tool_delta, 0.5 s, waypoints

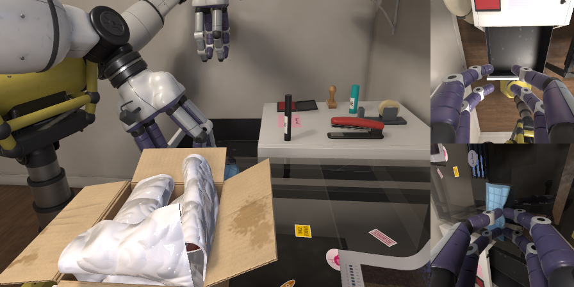R -66 323 614, 49 87 -9, -85 50 15, 0, tips 30 -11 235, 29 13 235, -29 11 235, -29 -13 235. L -12 141 1129, 0 100 0, -21 0 -98, 45, tips 29 36 235, 29 -35 234, -29 -35 234, -29 35 234. Camera 1125, -3 40 92, 100 7 0

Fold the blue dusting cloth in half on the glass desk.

R501521498499500500500t500525487i500465482m500466482r500534481 L500500500500500500501t500500500i500500500m500500500r500500500
